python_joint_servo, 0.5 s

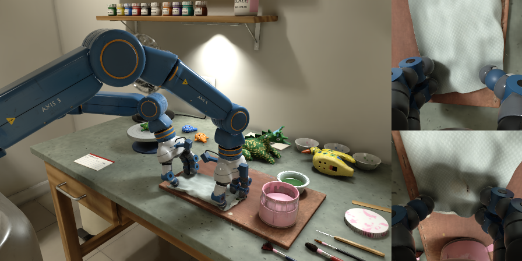R joints 6 53 -25 71 0 50 -20, 561 -384 36, 3 -3 -100, 100 -3 3, 49, tips 0 -37 116, 15 34 117, -15 34 118. L joints -2 94 70 59 -88 66 63, 560 -213 39, 11 -37 -92, -99 -5 -10, 49, tips 0 37 116, 15 -35 117, -15 -35 118. Torso joints 133. Camera -23 -741 491, 72 59 -37, 63 -78 -1
right.servo_j([0.111, 0.923, -0.444, 1.235, 0.006, 0.867, -0.342])
right.gripper.move(0.049)
right.move_thumb(0.000, -0.037, 0.116)
right.move_index(0.015, 0.034, 0.117)
right.move_middle(-0.015, 0.034, 0.118)
left.servo_j([-0.031, 1.638, 1.220, 1.028, -1.531, 1.151, 1.095])
left.gripper.move(0.049)
left.move_thumb(0.000, 0.037, 0.116)
left.move_index(0.015, -0.035, 0.117)
left.move_middle(-0.015, -0.035, 0.118)
torso.move(0.133)

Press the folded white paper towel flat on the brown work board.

right.servo_j([0.131, 0.972, -0.434, 1.132, 0.013, 0.912, -0.341])
right.gripper.move(0.045)
right.move_thumb(0.000, -0.033, 0.116)
right.move_index(0.015, 0.035, 0.117)
right.move_middle(-0.015, 0.034, 0.117)
left.servo_j([-0.068, 1.656, 1.224, 0.912, -1.511, 1.152, 1.015])
left.gripper.move(0.047)
left.move_thumb(0.000, 0.035, 0.116)
